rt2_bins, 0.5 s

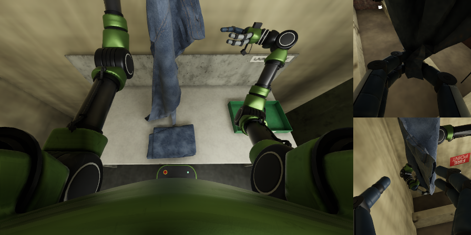R 662 -223 686, -8 99 9, -99 -9 14, 74, tips 0 -46 146, 12 45 147, -12 45 146. L 587 49 1004, -79 -45 42, 50 -87 0, 0, tips 0 5 145, 12 -7 147, -12 -7 148. Base. Head 0 63. Camera 101 -1 984, 45 0 -89, 0 -100 0

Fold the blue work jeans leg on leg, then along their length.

0 128 128 129 128 128 128 103 128 128 128 128 128 128 128 128 128 128 128 130 128 128 126 255 128 128 128 128 128 128 128 128 128 128 128 128 128 128
